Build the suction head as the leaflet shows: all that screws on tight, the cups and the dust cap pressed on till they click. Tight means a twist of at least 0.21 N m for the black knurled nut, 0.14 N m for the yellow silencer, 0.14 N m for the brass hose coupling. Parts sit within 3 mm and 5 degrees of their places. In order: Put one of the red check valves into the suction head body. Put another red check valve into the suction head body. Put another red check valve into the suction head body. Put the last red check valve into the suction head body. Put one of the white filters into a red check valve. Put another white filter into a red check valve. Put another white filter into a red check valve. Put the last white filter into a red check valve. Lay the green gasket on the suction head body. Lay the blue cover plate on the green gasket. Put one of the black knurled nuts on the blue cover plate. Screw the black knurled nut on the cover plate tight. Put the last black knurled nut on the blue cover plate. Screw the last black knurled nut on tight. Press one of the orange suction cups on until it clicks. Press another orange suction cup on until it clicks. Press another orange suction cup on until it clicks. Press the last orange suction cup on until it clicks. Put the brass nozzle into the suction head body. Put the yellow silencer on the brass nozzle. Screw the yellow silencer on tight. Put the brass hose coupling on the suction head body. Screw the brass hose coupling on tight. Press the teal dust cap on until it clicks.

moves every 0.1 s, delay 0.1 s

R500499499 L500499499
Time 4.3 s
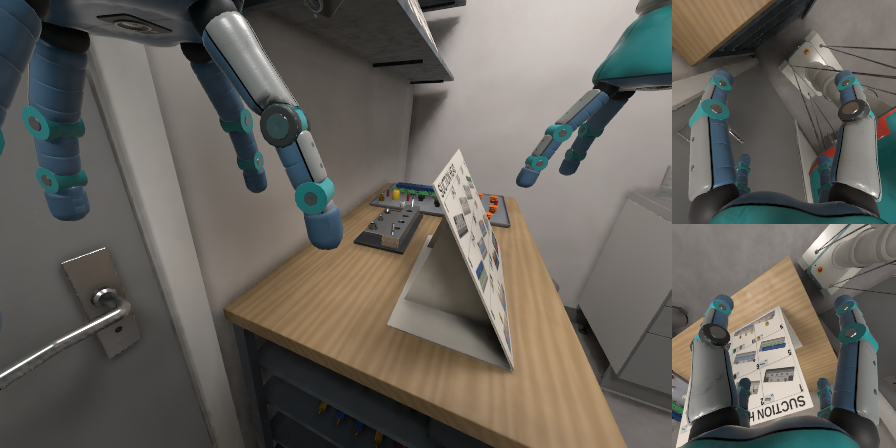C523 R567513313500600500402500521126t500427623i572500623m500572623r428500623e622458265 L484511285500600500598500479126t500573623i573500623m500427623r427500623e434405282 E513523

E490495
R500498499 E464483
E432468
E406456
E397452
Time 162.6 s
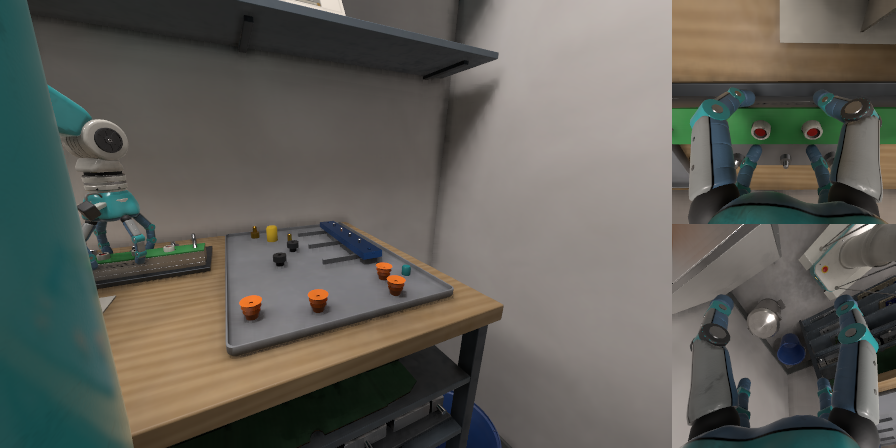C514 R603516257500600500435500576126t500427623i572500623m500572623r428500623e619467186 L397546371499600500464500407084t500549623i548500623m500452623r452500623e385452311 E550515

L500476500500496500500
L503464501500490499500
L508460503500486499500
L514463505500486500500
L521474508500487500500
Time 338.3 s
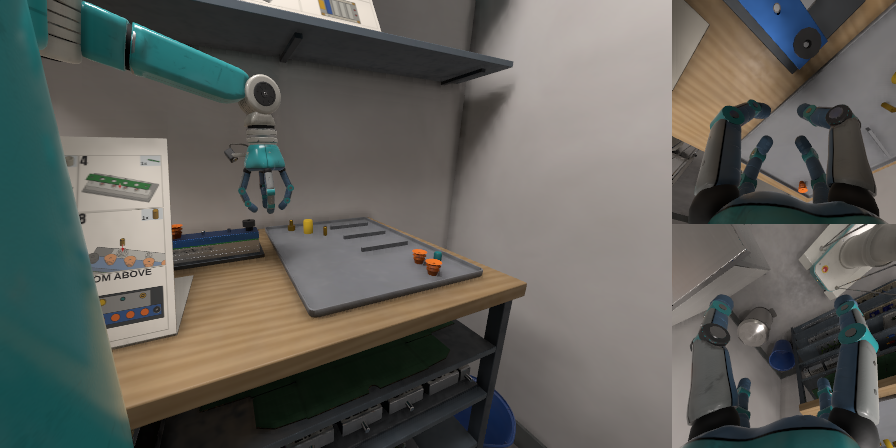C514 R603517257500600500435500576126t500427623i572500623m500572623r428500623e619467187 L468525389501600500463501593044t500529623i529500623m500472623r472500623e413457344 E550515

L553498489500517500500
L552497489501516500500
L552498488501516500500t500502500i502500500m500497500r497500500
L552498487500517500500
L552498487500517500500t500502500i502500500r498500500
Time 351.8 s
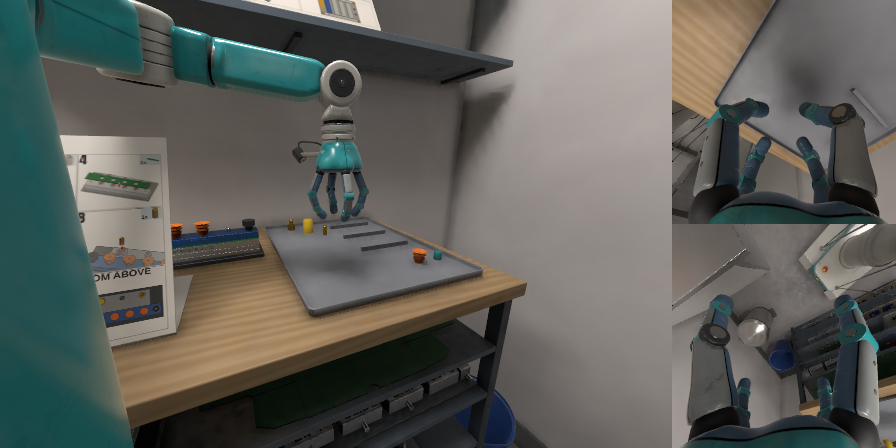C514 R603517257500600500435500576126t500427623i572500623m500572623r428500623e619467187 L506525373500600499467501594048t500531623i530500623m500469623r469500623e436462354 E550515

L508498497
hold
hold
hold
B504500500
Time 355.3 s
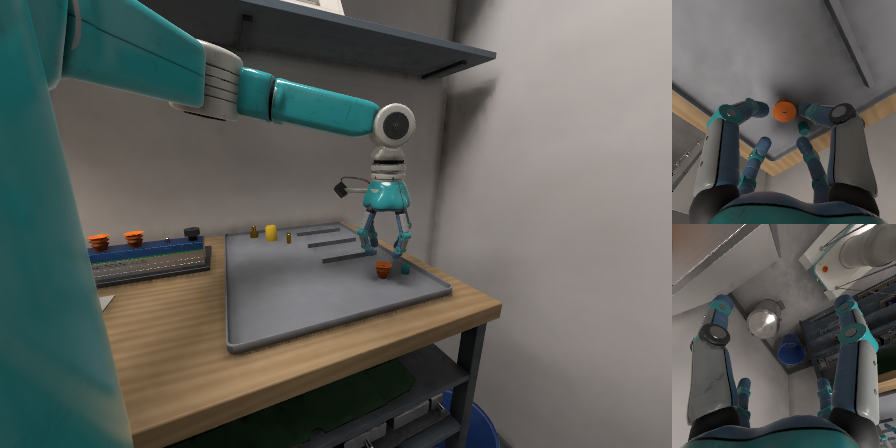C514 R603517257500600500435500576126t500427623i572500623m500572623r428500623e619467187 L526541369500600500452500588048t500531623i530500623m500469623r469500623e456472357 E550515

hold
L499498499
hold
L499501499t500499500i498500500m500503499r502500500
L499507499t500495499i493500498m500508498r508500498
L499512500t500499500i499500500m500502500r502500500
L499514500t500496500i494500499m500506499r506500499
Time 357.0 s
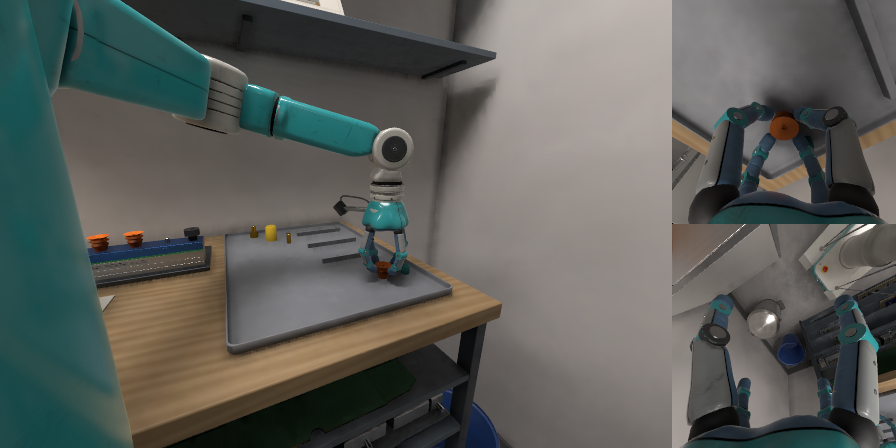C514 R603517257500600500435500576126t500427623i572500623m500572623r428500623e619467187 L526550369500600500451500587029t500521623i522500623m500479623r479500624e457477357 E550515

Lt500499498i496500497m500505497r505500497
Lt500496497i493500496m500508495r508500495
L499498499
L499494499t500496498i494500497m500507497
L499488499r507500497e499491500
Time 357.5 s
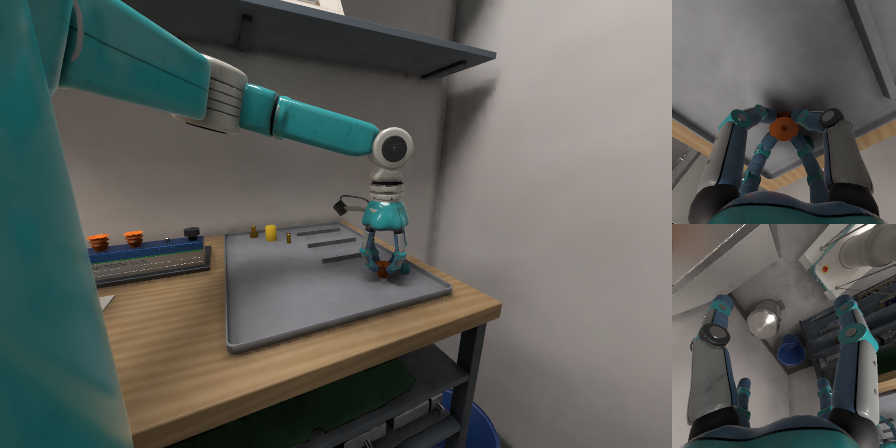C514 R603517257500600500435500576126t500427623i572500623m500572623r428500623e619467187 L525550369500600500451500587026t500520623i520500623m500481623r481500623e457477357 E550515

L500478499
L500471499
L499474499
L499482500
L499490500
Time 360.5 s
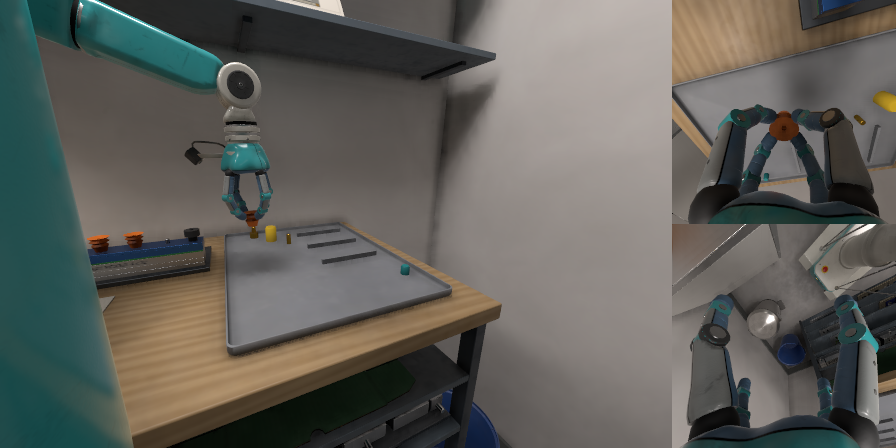C514 R603517257500600500435500576126t500427623i572500623m500572623r428500623e619467187 L458525375501600500416501554026t500520622i520500622m500481623r480500623e403451335 E550515

L445498505500489500500i494501497r506501497
L444499504499489500500i494501498m500506498r506501498
L445498504499490500500i494501498r506501498
L447499504500490500500i494501498r507501497
L452501504500491500500i494501498r507501497
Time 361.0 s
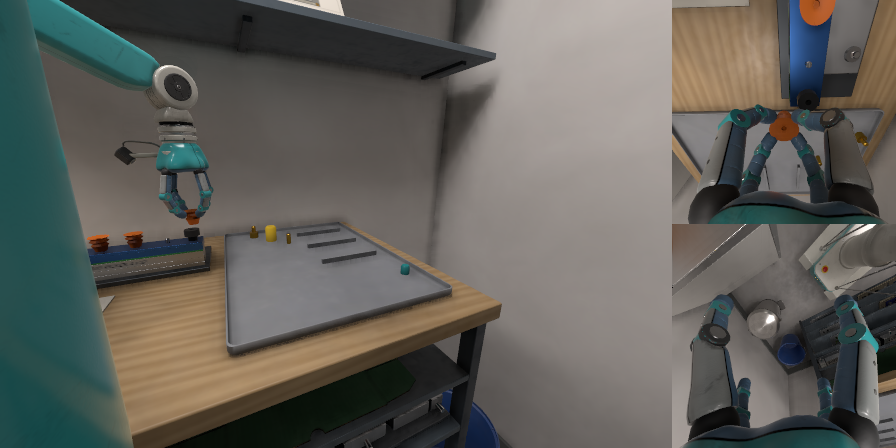C514 R603517257500600500435500576126t500427623i572500623m500572623r428500623e619467187 L428525377502600500407502537026t500520622i520500622m500480623r480500623e393446320 E550515

L465503503500493500500i494501498r507501497
L480505502500496500500i494501498r506501498
L492504500500498501500i494501498r506501498
Li494501498r506501498
L500498500i494501498r507501498
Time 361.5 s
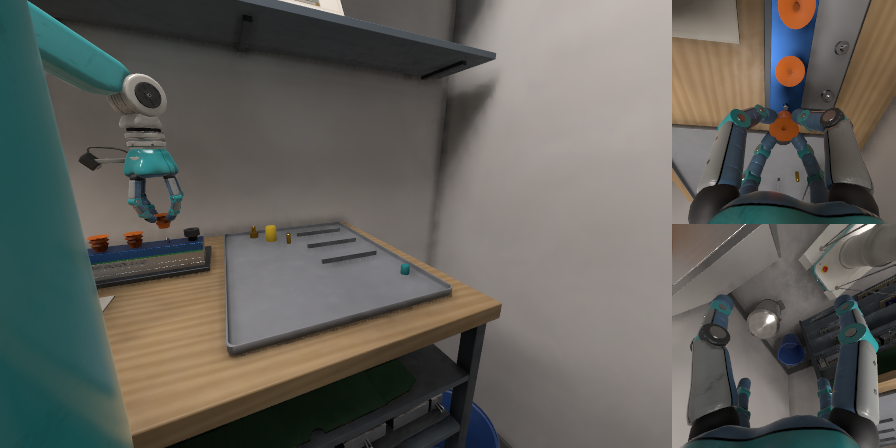C514 R603517257500600500435500576126t500427623i572500623m500572623r428500623e619467187 L415528378502600500404502528026t500520622i520500622m500480623r480500623e391445315 E550515

Li494501498r507501498
L500499500t500494497i492502496m500509496r509502496
L500505500t500489495i484501493m500517492r516502492
L500511501500500499500t500485493i479501489m500522488r522501488
L500512501i479501489r522501488
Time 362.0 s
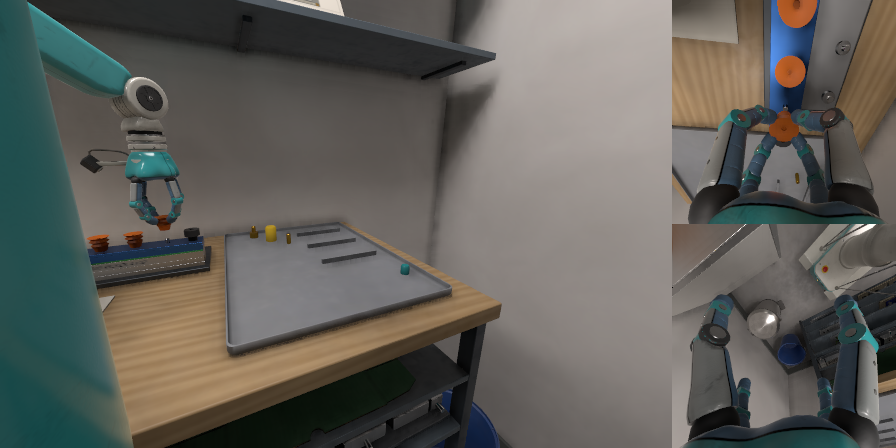C514 R603517257500600500435500576126t500427623i572500623m500572623r428500623e619467187 L415530378502600500404501528025t500519622i519500622m500481622r481500622e391445316 E550515

L500510500i480501489r521501488
L500508500i480501489r521501488
L500507500i480502489r521502488
L499507499i480502489r521502488
L500509499t500486493i480502490r521502489
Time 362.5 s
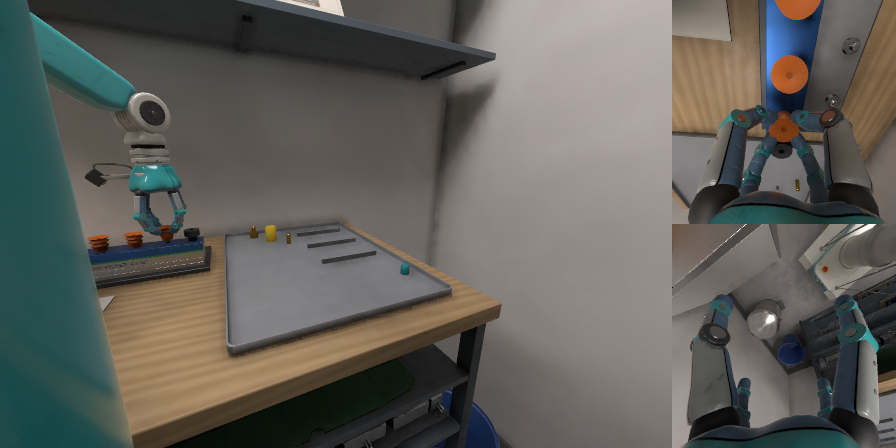C514 R603517257500600500435500576126t500427623i572500623m500572623r428500623e619467187 L415535379502600500404502527024t500519622i519500621m500482622r481500622e392446319 E550515

L501508500i480502490r521502489
L501507499i480502490r521502489
Li480502490r521502489
L501506500i481502490r521502489
Lt500487493i480500489r522500488
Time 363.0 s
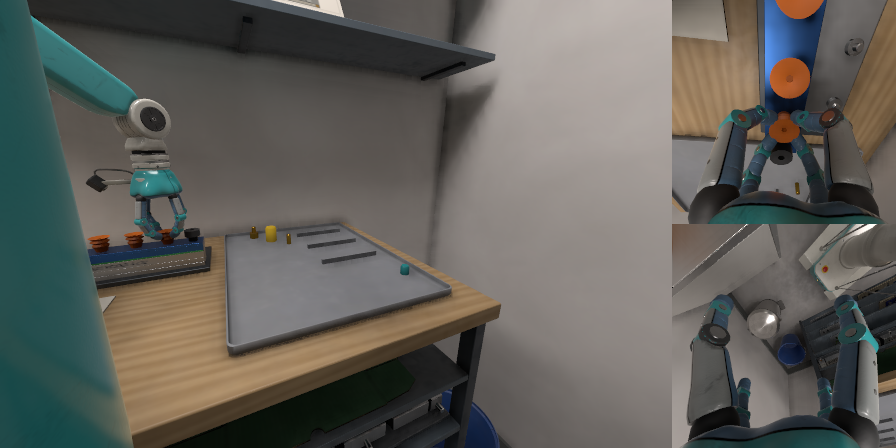C514 R603517257500600500435500576126t500427623i572500623m500572623r428500623e619467187 L415537379502600501404502527023t500519622i518500621m500482622r482500622e392446320 E550515

hold
hold
L501504499
L501502499
L501501500
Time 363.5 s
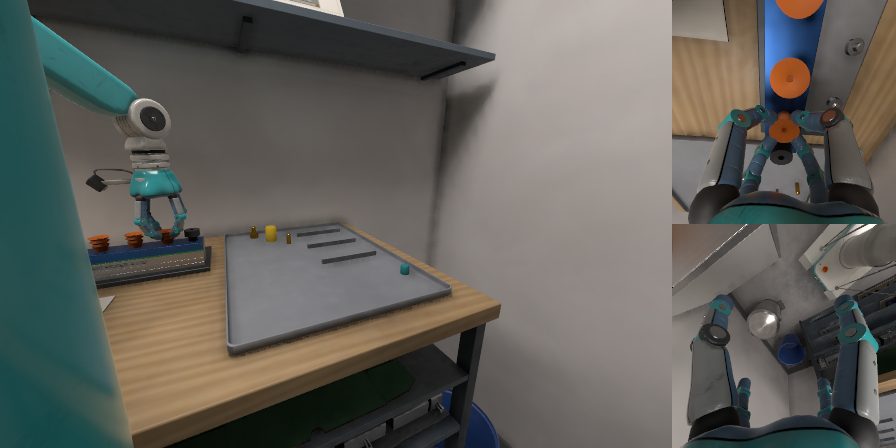C514 R603517257500600500435500576126t500427623i572500623m500572623r428500623e619467187 L415537379502600501404502527023t500519621i518500621m500482621r482500622e392446320 E550515

L501499500
L501497499
L501496499
hold
hold
L501497500t500493497i489500496m500511495r512500495
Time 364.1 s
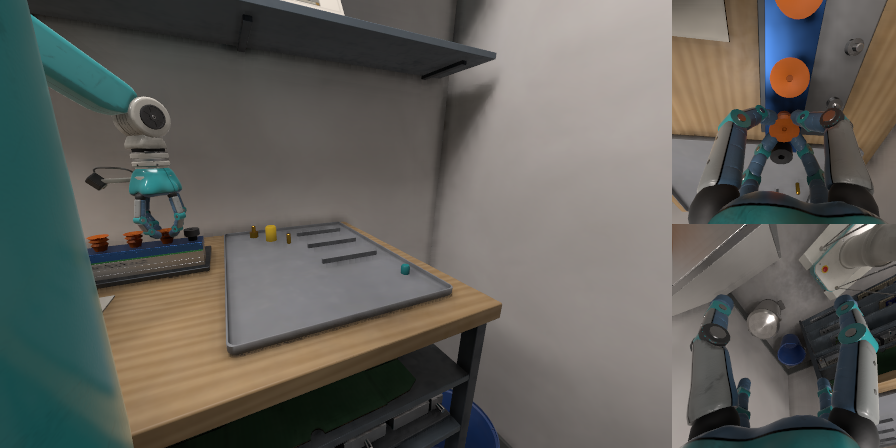C514 R603517257500600500435500576126t500427623i572500623m500572623r428500623e620467187 L415536378502600500404502527024t500519621i519500621m500482622r482500622e392446319 E550515

L501498500t500499500i499500500m500501500r501500500
Lt500501500i501500500m500499500r499500500
L501498499t500502500i502500500m500498500r498500500
Lt500503499i503500499m500497499r497500499
L500498500t500503500m500497500r497500500
Lt500502500m500497500
Lt500501500m500497500r498500500
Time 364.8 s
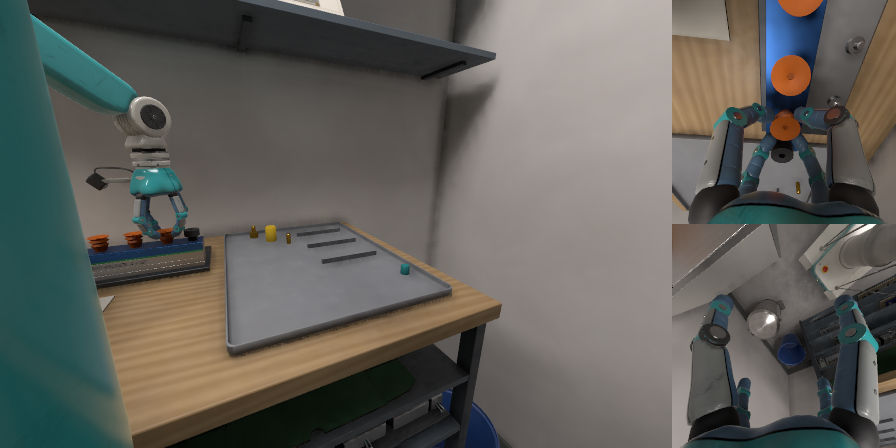C514 R603517257500600500435500576126t500427623i572500623m500572623r428500623e619467187 L415536378502600500404502528033t500524622i523500621m500478622r477500622e392446319 E550515

L499497499t500501500i503500501m500496500r496500500
L499490499t500502501i503500502m500496501
L500481500500501500500t500502501i503500502r497500501
L506475505500505500500t500502501i502500501m500498501
L514474511500509500500i502500500
L525483519500513501500r499500500
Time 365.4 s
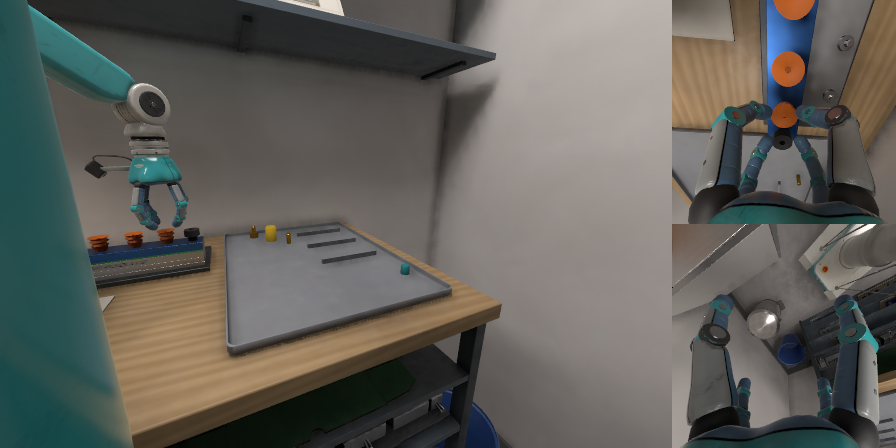C514 R603517257500600500435500576126t500427623i572500623m500572623r428500623e619467187 L416530379502600500405502531040t500527623i526500623m500473623r473500623e392445318 E550515

L534492526501515501500i499500500m500501500r501500500
L540497530501515500500t500496499i493500498m500506498r507500498
L542498531500516500500t500499500i498500500m500501500r502500500
L543498532500517500500t500495499i494500498m500507498r507500498
L543498532501517500500t500501501i502500501m500498501r498500501
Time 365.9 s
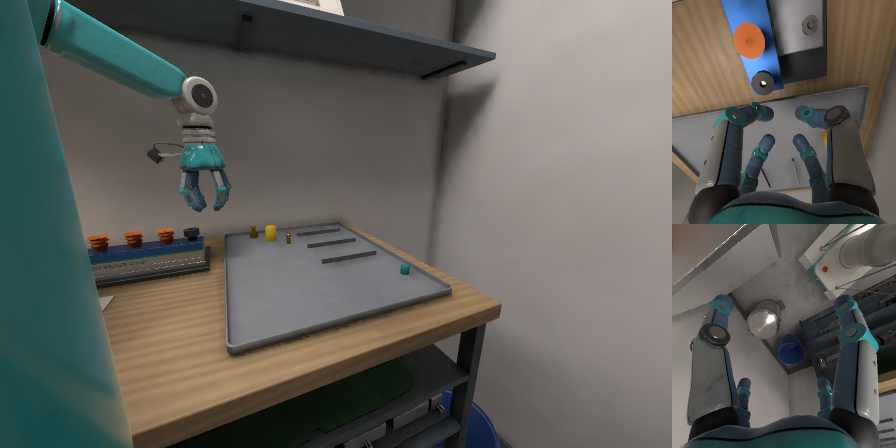C514 R603517257500600500435500576126t500427623i572500623m500572623r428500623e619467187 L435525394502600500417501556036t500525623i524500622m500476622r476500622e401451332 E550515

L543499532501516501500
L542500532500516501500t500499500i500500501m500500501r499500501
L541505531500517500500t500495498i495500498m500506498r506500498e546518527
L538514529501517500500t500498500i498500500m500502500r502500500e547519523
L532524524501516500500t500495499i493500498m500506498r507500498e544522518
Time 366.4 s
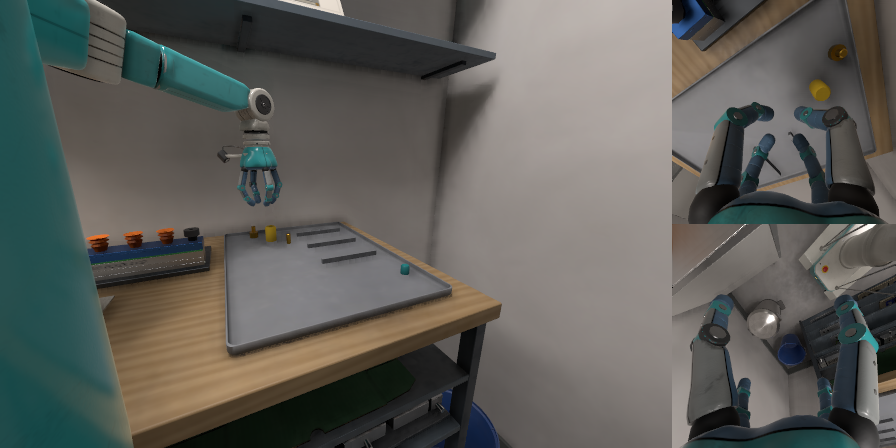C514 R603517257500600500435500576126t500427623i572500623m500572623r428500623e619467186 L458526412501600499439501579032t500523623i523500622m500477622r477500623e422461350 E550515

L522532517501514500500t500502501i502500501m500498501r499500501
L512528510501510500500t500501501i502500501r498500501
L504519503500506500500t500502501
L500508500501503500500
hold
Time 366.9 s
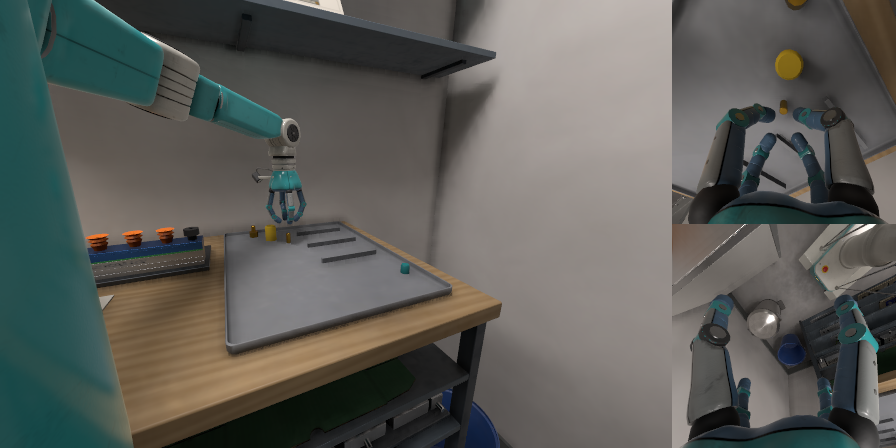C514 R603517257500600500435500576126t500427623i572500623m500572623r428500623e619466186 L469540420500600499459501591031t500522623i522500623m500478623r478500623e439472356 E550515

L499498499500500500500
hold
hold
L500504499t500496500i496500500m500503500r504500500
L500511499t500497499i496500499m500503499r504500499
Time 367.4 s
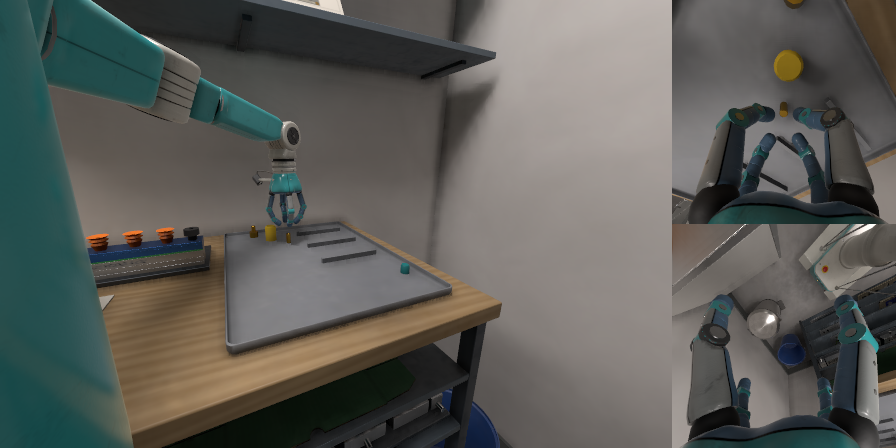C514 R603517257500600500435500576126t500427623i572500623m500572623r428500623e619466187 L469541420500600500459500591032t500523623i522500623m500477623r478500623e439472356 E550515

L500514499t500493497i491500497m500509497r510500496
L500514499t500499500i499500500m500501500r502500500
L499511499t500496499i495500498m500505498r506500498
L499508499t500500502i501500502m500499502r499500502
L499505499t500497501i498500502m500501502r502500502
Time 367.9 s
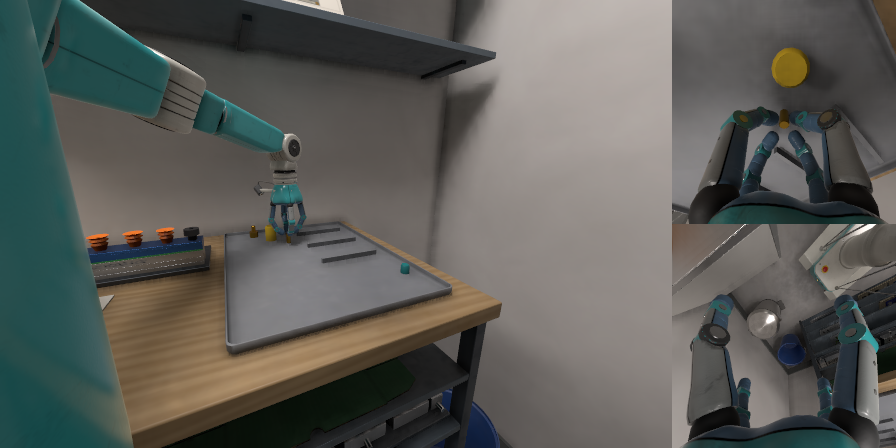C514 R603517257500600500435500576126t500427623i572500623m500572623r428500623e619466187 L470549420500600500459500591021t500517622i517500622m500483621r484500622e440476356 E550515

Lt500497501m500501502r502500502
Lt500495500i496500500m500504500r504500500
Lt500495500i494500500m500505500r506500500
Lt500495500i494500500m500505500
L500496500m500505500
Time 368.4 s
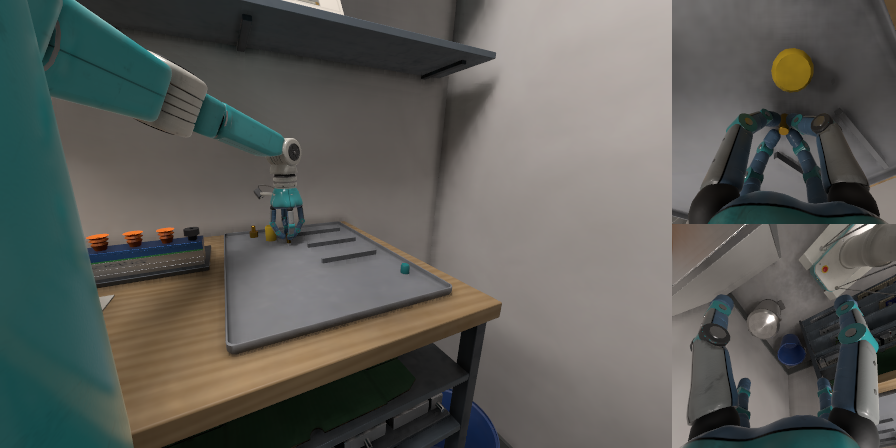C514 R603517257500600500435500576126t500427623i572500623m500572623r428500623e619466187 L470550420500600500459500591013t500512623i513500623m500486623r488500623e440477356 E550515

L500493500t500498498i496500497m500504498r505500497
L499488499t500494496i490500493m500509494r511500493
L499479499t500491494i486500491m500513492r515500491
L499472499t500490495i485500492m500514492r516500491
L499474500t500490494i484500491m500514492
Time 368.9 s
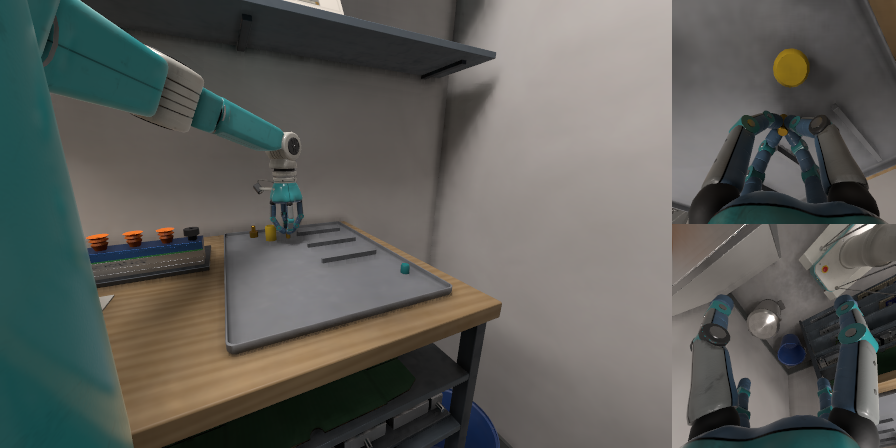C514 R603517257500600500435500576126t500427623i572500623m500572623r428500623e619466187 L470546420500600500459500591007t500509622i511500623m500489622r490500623e439474356 E550515

L500481500r516500490
L499490499
Lt500491495
L499498499
hold
